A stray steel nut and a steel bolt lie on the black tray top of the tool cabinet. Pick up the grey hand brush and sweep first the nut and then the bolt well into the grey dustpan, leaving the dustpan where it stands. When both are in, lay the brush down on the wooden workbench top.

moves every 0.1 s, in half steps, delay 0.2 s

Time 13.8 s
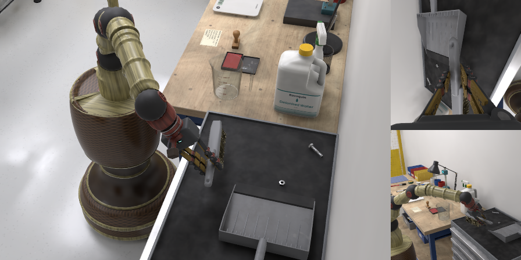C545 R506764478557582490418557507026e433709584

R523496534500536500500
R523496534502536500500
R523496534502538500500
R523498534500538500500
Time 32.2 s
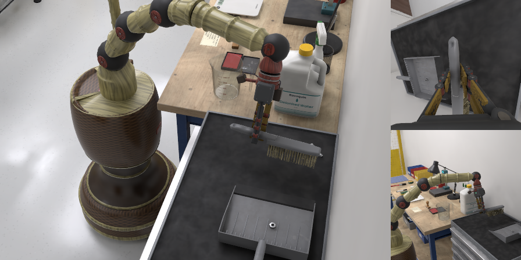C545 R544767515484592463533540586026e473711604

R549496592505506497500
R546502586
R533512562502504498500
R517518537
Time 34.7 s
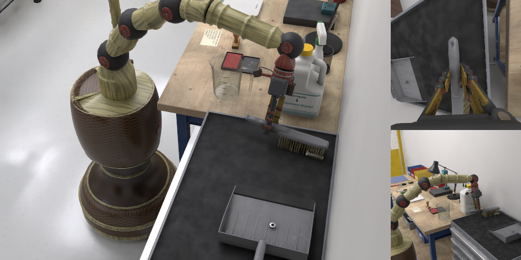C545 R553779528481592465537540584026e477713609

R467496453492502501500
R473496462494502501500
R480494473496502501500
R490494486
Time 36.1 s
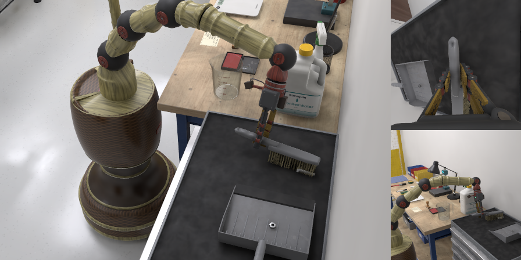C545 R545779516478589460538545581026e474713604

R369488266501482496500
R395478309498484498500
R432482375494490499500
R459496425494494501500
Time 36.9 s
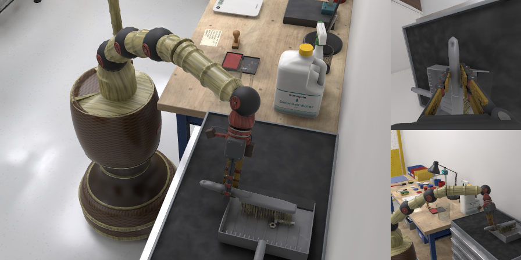C545 R517778463484589458525545586026e465727576

R497472508
R501450522
R500436540
R497432558500502498500
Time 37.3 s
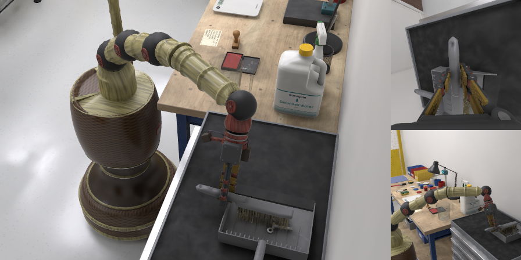C545 R515775460484589457525546585026e464728576

R493436578500506498500
R487446591500510498500
R481458598500514498500
R479462598500514498500
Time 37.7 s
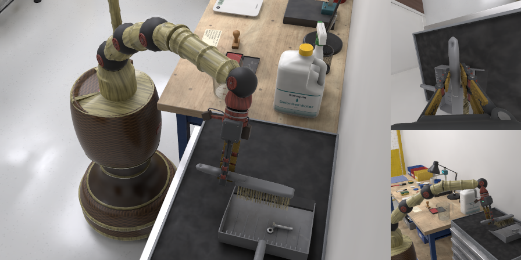C545 R514763473483589457528546584026e460713587

R480466594502514500500
R481470586502514500500
R486476569502512498500
R489482549502508498500
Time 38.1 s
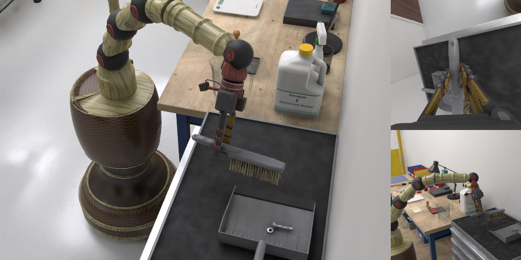C545 R510756494479589459536546581026e454701602

R494488525
hold
hold
hold
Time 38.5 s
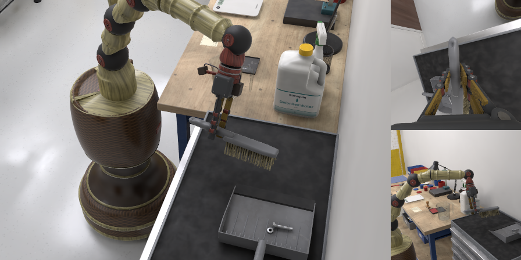C545 R509753502478589461540545580026e452699605

R490494527501506494500
R482496554501514490500
R472494583504520486500
R467496600509524483500
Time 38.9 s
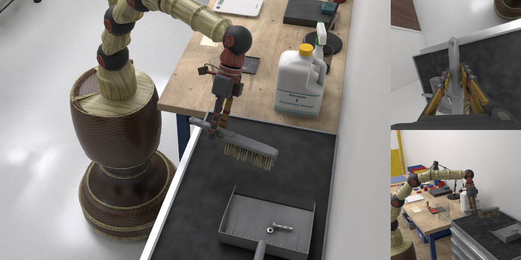C545 R508754503478590462542544580026e451698606

R466498606511528481500
R466500606511528481500
R466500606513528482500
R466498608513528482500
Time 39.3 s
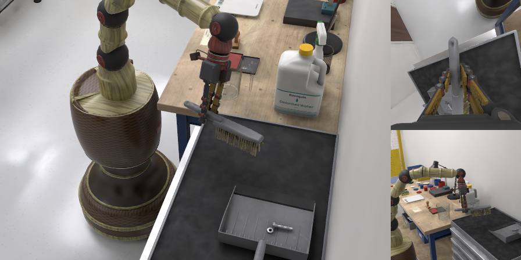C545 R501754525483594470561534571026e438688622

R466498610511528481500
R466498610511528483500
R464498608511528481500
R466498606511528481500
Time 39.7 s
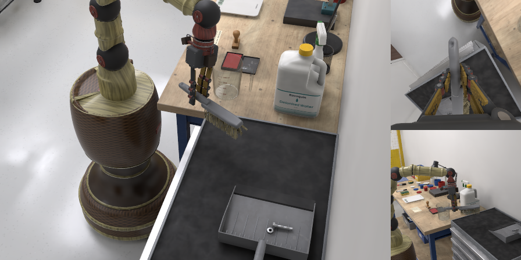C545 R495755545490597479576521561026e427684633

R466498606511528481500
R466498608511528481500
R466498608511528481500
R466498606511528483500
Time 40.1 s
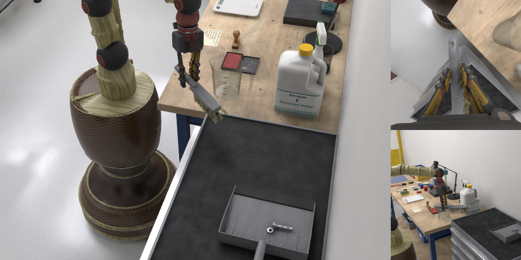C545 R487756571501599488590504542026e408681652

R466498606511528483500
R468500605511528481500
R470504605511528481500
R476510606509526481500
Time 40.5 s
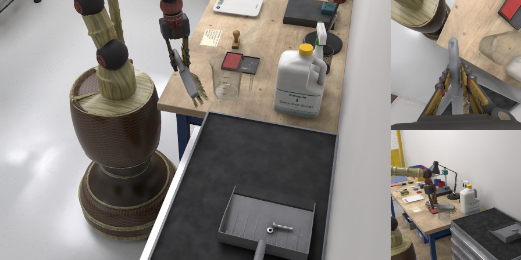C545 R481757591510599493596492525026e395683663

R486520605507526479500
R499528603507526477500
R510538598505524477500
R521546590503522478500
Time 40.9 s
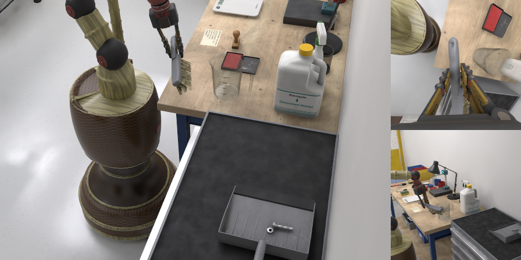C545 R476761616526597495597474501026e369693675

R533552580501520478500
R540558571499518480500
R542568559499514482500
R537578548498510484500
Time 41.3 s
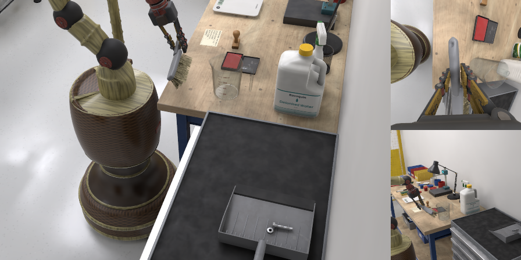C545 R481770633538592492591461487026e355698665

R527584534498508488500
R515584520499504492500
R507570509
R502550502498500498500
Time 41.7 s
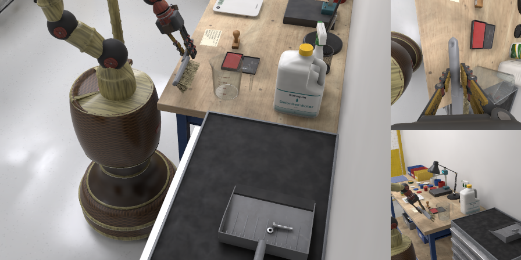C545 R489789644547587487584451479026e359698647

R498526500
hold
hold
hold
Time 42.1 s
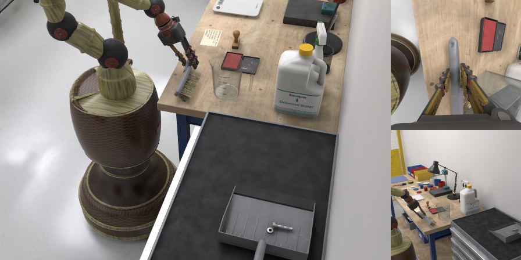C545 R490799645549586487584450478025e362697646

hold
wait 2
R501498494
hold
hold
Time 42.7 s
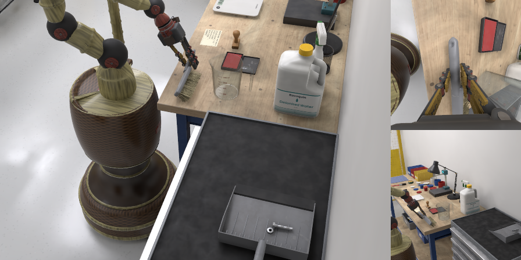C545 R490799645549586487584450479025e362697647

R498494498498500502500
hold
R498496498
R498502498
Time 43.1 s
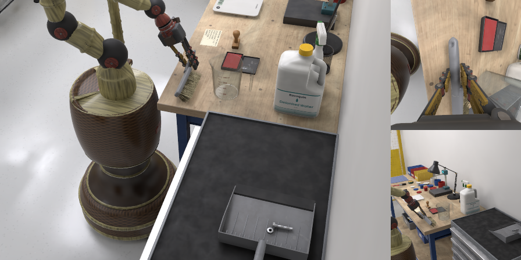C545 R490799645548587487584450479025e363697647

R498506498
R498508498
R498506498
R498506500
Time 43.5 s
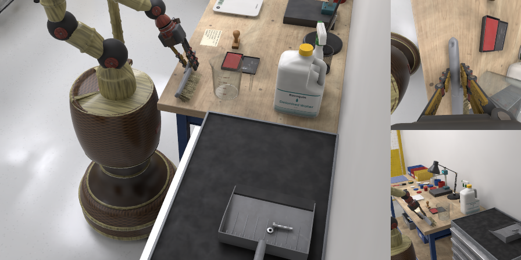C545 R490801645548587486584450479025e363697647

R498508500
R498496498498500500500
R498492500500500500500
hold
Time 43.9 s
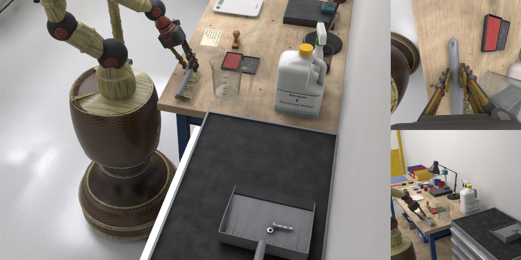C545 R490802645548587486584450479025e364697646

hold
R500498498
hold
R500498498502500500523
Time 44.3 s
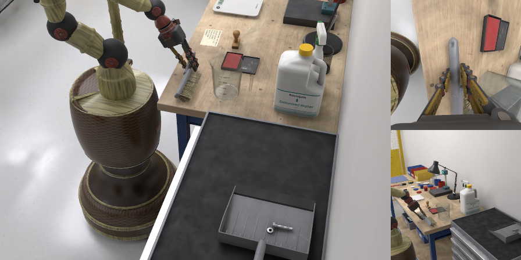C545 R490802645548586486584450479025e364697646

R498498500
R498496500502500500527
hold
hold
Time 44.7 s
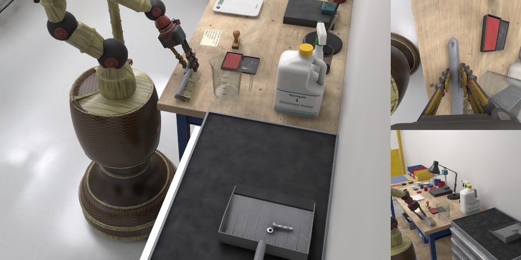C545 R490802645548587486584450478025e364697647

hold
hold
hold
R498496500500500500507
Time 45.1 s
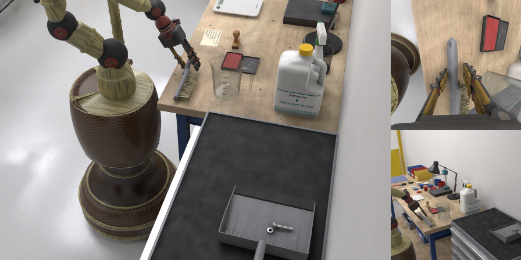C545 R490801645548587487584450478049e364697647

R490484501
R481466503500500500514
R473444506e448522484
R471428508e444528482
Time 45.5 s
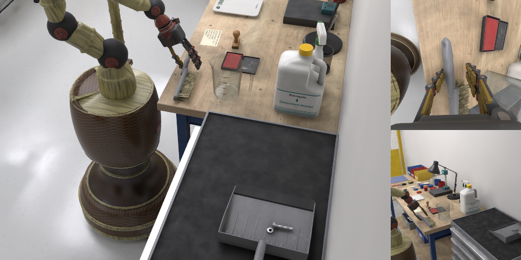C545 R488798645548587487584450478060e360698646

R475416506
R481408503
R488420502
R492440501
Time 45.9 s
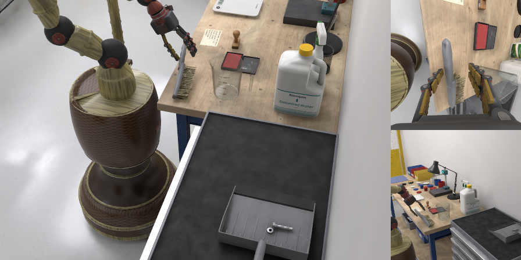C545 R483782646549586487584450478070e348703642

R496466499
R500486500
hold
hold
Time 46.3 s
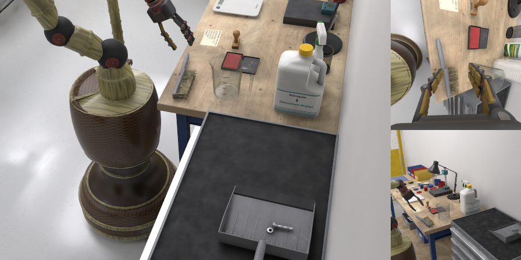C545 R481774647548587487584450478070e346704641

hold
hold
hold
hold
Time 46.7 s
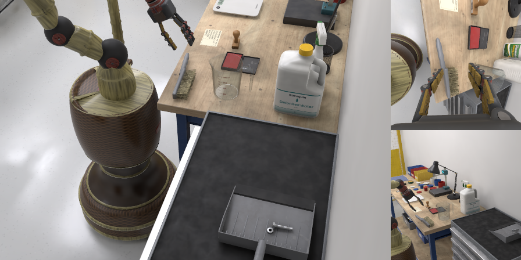C545 R482774647548587487584450478070e346704641

hold
hold
hold
hold
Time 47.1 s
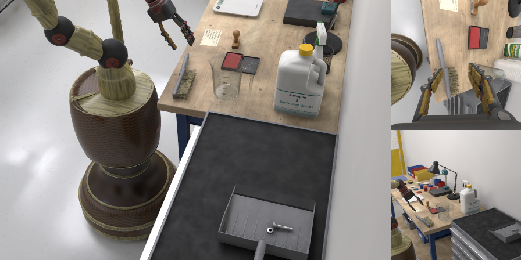C545 R482774647548587487584450478070e346704641

done
